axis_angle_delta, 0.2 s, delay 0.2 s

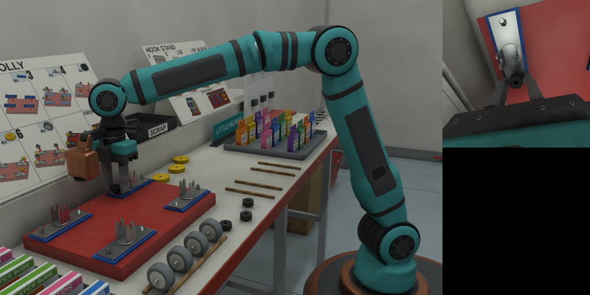R 683 457 54, 0 1 -100, -100 0 0, 36. Base. Camera 37 1196 447, 41 -86 -30, -90 -43 -2

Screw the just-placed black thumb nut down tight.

position: 0.0 0.0 -0.1; rotation: 0.00 0.00 1.00 33.3; gripper: 3.6
base: 0.0 0.0 0.0
